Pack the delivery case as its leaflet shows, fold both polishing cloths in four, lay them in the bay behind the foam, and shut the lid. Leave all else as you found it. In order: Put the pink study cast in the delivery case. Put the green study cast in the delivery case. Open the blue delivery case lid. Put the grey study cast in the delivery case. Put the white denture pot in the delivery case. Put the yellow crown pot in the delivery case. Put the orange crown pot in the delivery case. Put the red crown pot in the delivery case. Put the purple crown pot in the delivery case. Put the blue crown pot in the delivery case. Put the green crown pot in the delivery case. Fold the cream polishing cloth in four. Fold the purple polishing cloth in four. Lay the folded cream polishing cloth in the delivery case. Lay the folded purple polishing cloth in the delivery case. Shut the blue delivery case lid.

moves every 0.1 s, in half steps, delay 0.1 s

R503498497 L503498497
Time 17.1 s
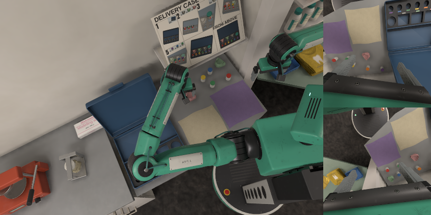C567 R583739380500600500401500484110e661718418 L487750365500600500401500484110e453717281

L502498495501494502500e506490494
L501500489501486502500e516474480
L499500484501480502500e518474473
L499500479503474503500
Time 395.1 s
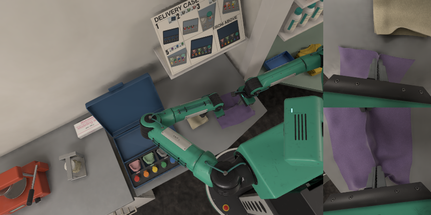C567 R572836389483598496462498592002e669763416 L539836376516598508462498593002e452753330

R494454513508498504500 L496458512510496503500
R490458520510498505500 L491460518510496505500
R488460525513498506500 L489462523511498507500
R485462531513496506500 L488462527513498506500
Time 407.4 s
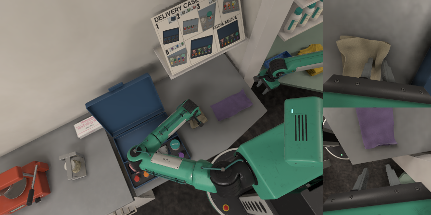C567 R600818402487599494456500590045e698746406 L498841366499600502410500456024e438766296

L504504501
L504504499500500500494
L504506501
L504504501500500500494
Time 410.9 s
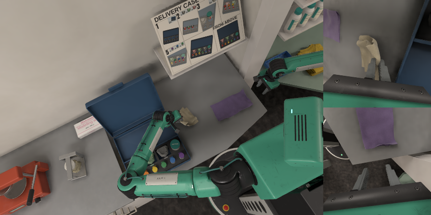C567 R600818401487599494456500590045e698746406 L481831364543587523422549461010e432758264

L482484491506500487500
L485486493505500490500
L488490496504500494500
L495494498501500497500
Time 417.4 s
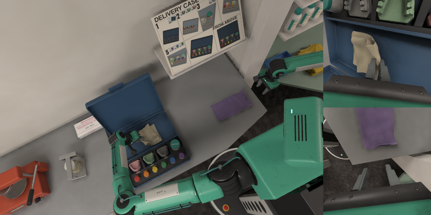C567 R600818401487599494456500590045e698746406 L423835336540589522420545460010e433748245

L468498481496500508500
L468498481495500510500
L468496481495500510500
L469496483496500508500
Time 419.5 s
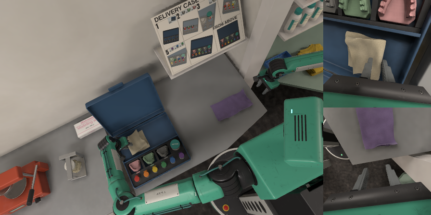C567 R600818401487599494456500590045e698746406 L405835327528595516415532458024e433747244

L494472496493500515500
L501462497494500513504
L506456498495500510503
L508458497495500510500
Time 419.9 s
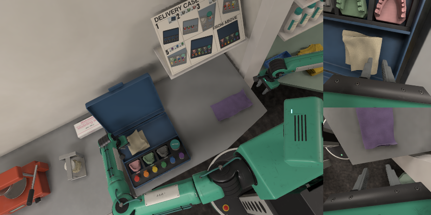C567 R600818401487599494456500590045e698746406 L402828326517598510412520456028e434743241

L508462499495500510503
L511468501497500510500
L516474503496500508508
L522476507496500508500
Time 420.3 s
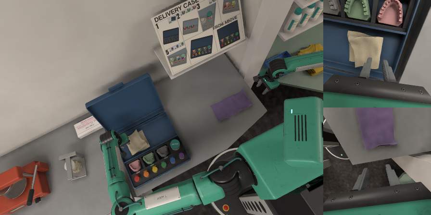C567 R600818401487599494456500590045e698746406 L404821326509599507411512456036e434741239

L527476510498500507505
L533478510498500507500
L536480511498500507505
L539484514496500508500
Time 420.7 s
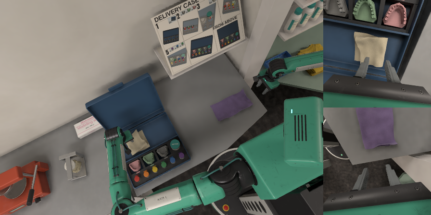C567 R600818401487599494456500590045e698746406 L409817328504600505411506456041e434740238

L541486515496500508500
L536490513
L526494508499500503500
L514498504
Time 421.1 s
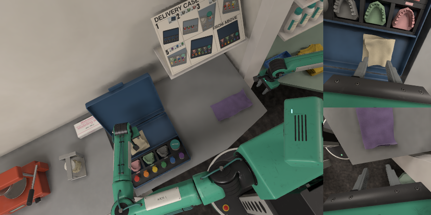C567 R600818402487599494456500590045e698746406 L418814331499600503411501455046e434741239

L506498500500500500505
hold
L502498499500500500497
L502498499
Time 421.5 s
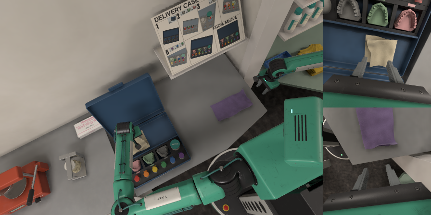C567 R600818401487599494456500590045e698746406 L419814332499600503411500455051e434741239

hold
hold
L495506504500500500497
L489518510500500500491
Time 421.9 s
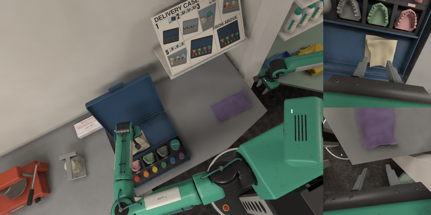C567 R600818401487599494456500590045e698746406 L419814332499600503411500455048e434741239

L484528516498502501500e492512530
L483534519497502499495
L485536518497500499500
L488540513498500501496
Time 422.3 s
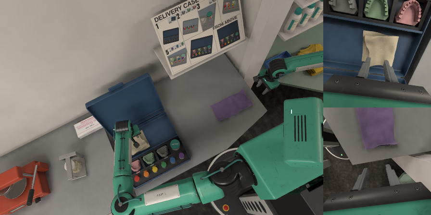C567 R600818402487599494456500590045e698746406 L415821336500600501410500456034e432745247

L491538510498500501500
L494538506
L496540506
L496540506
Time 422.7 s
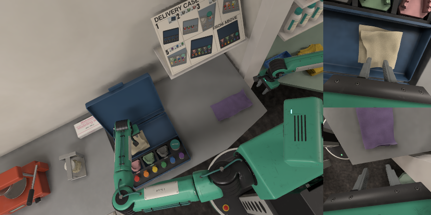C567 R600818401487599494456500590045e698746406 L412831338500600500410500456030e432749251

L499532503
L500522500
L502510499
hold
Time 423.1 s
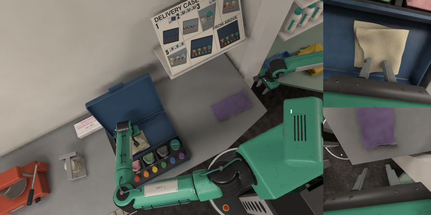C567 R600818401487599494456500590045e698746406 L412838339500600500410500456030e432751253

hold
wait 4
L504500499500502500500
L508500499500504500500
L511500501500504500500
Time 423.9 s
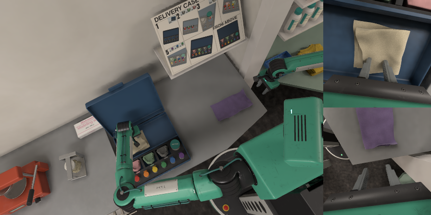C567 R600818401487599494456500590045e698746406 L412838339500600500410500456030e432751253

L510500499500504500500
L512500498500504500500
L512498498500504500500
L510498499499504498500
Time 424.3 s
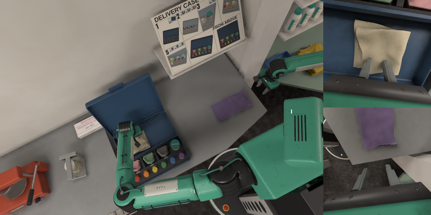C567 R600818401487599494456500590045e698746406 L414838339499600500408499460030e432751253

L510500499499504498500
L511500501500506500500
L511500501
L510498499500504500500
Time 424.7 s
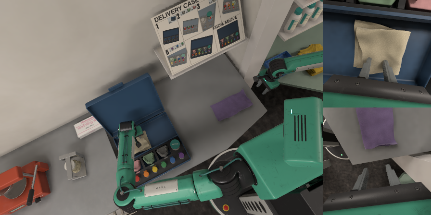C567 R600818401487599494456500590045e698746406 L416838339500600500407500463030e432751253

L510498499500504500500
hold
L504500499502502499500
hold
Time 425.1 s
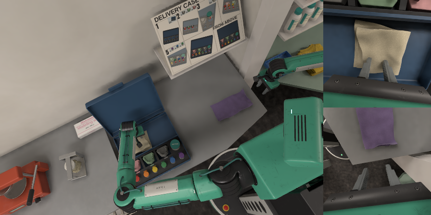C567 R600818401487599494456500590045e698746406 L417838339500600500406500465030e432751252

L502498499500500500500
hold
hold
L502482499500498500500
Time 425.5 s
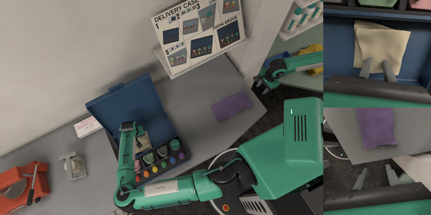C567 R600818401487599494456500590045e698746406 L417838339500600500406500466030e432751252

L501464497499498498503
L503452497500496500500
L506444498501494502506
L513442495503494501500
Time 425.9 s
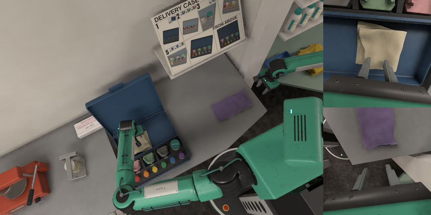C567 R600818401487599494456500590045e698746406 L418832339500600500407500464033e432749251

L525446491502494499506
L535448486503492501500
L542452486503492501503
L537464485502494499500
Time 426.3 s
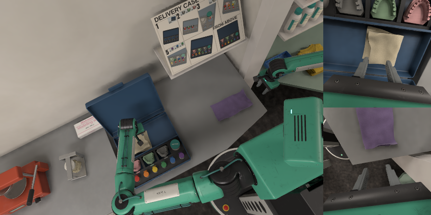C567 R600818401487599494456500590045e698746406 L423818337499600502409500458048e433743244

L528476490502496499500
L517488494
hold
hold
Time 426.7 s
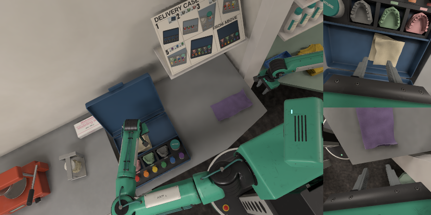C567 R600818401487599494456500590045e698746406 L428814335499600503410500456048e433742242

L501498497
hold
hold
L524494509
L549492519
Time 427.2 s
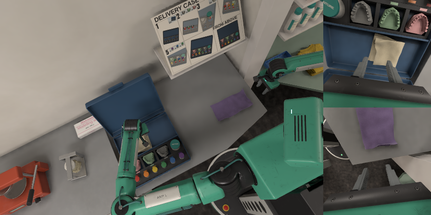C567 R600818401487599494456500590045e698746406 L429814335499600503410500456048e433742242

L569492527
L581492531
L586492534
L588492533e493518553
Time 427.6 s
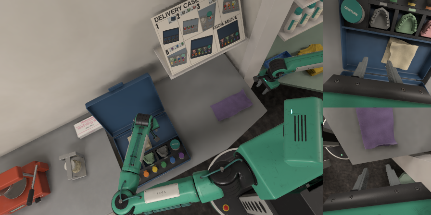C567 R600818401487599494456500590045e698746406 L447812343499600503410500456048e432746250

L587494531e492518558
L585496532
L585496532
L585496532
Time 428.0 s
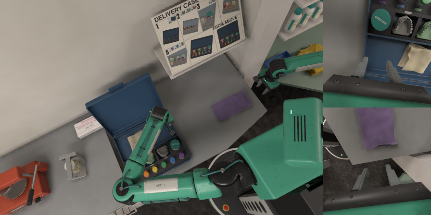C567 R600818402487599494456500590045e698747406 L466812350499600503410500456048e431751263

L584498530
L586498529
L586500529
L586502529
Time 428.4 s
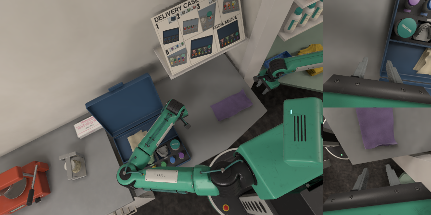C567 R600818402487599494456500590045e698747406 L482812356499600503410500456048e431756275

L586504529e521526586
L586510529e528526586
L586516529e534532586
L588520529e540536584
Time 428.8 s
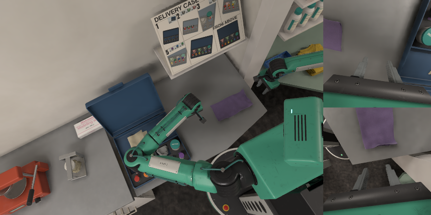C567 R600818402487599494456500590045e698746406 L502814363499600503410500456048e436762293

L586522527e545534580
L581524527
L579528526
L577530526
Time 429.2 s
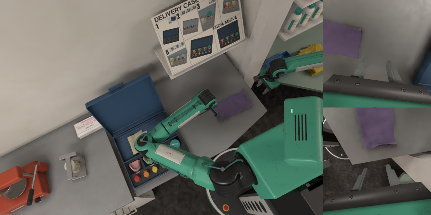C567 R600818402487599494456500590045e698746406 L523820371499600502410500456048e448772315

L575536527
L570544524
L555538517
L536526511
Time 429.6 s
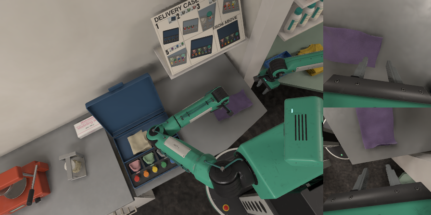C567 R600818402487599494456500590045e698746406 L538829377498600502410500456048e460780325

L517514505
hold
hold
hold
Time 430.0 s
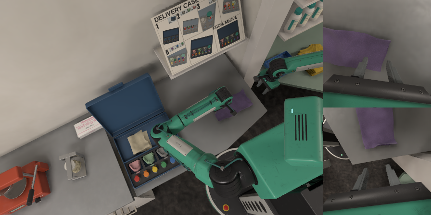C567 R600818402487599494456500590045e698746406 L540831377499600503410500456048e462781327

hold
hold
L499498496
L496498495
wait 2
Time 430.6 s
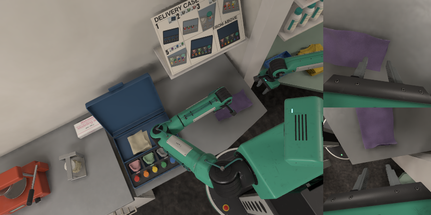C567 R600818402487599494456500590045e698746406 L539831377499600503410500456048e461781326

hold
L497508497e498496501
L493520498498500501500
L491528499497500499500
L493532498
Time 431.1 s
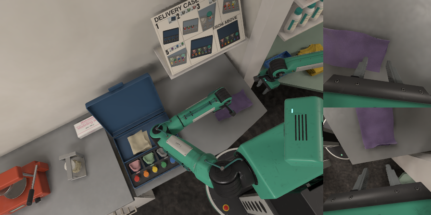C567 R600818402487599494456500590045e698746406 L539834377499600502410500456048e461781325

L495528498
L497520497
hold
hold
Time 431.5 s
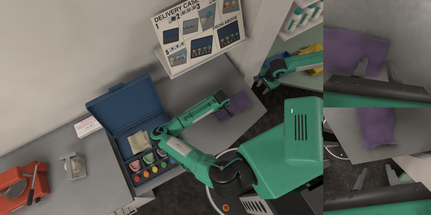C567 R600818402487599494456500590045e698746406 L538839377499600502410500456048e461783324

L499498498
hold
L499500498
L499502498
L499504498
L499504496
